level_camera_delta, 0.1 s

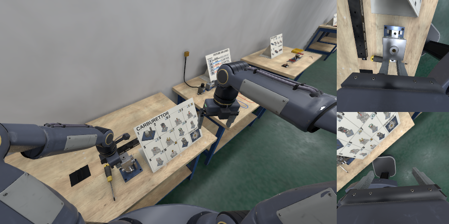R 188 402 349, 0 100 0, 100 0 6, 110. L -252 623 288, 0 100 0, 60 0 -80, 21. Base. Camera 771, 0 69 73, 100 0 0

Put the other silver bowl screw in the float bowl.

R500500500 L500500500500500500501 B500500500
